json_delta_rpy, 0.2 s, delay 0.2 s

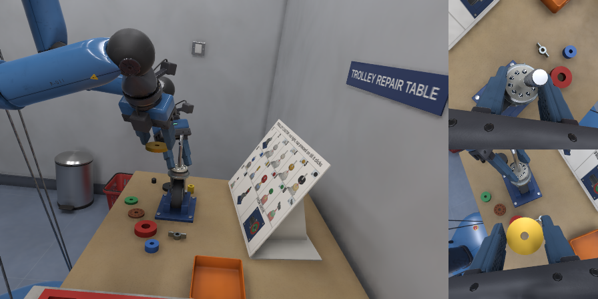R 444 -178 280, 24 52 -82, 91 -42 0, 49. L 511 -31 164, 24 -52 -82, -91 -42 0, 43. Base. Camera 420 -837 499, 24 91 -33, 97 -22 12

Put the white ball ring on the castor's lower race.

{"right": {"position": {"x": 5.7, "y": 14.2, "z": -0.6}, "grip": 0.42}, "left": {"position": {"x": -0.3, "y": 0.0, "z": -0.4}, "grip": 0.65}}
